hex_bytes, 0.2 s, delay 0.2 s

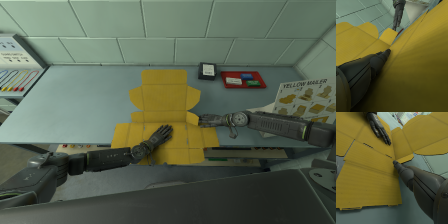R 237 650 321, -1 100 2, -87 -2 48, 24, tips 47 87 62, 22 120 82, 4 128 86, -15 122 82, -33 103 72. L -28 705 272, 29 90 33, -60 44 -67, 25, tips 45 -87 62, 22 -120 81, 4 -129 86, -15 -122 82, -34 -103 72. Base. Head -7 56. Camera 1459, 0 83 55, 100 0 0

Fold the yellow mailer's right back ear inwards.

96183C7758BD7E787EB308008008008008008008008008008008008008008008008048027FC800800800E088107FA7FE80180D8038008008008008008007FE7EF7E1800800800800800
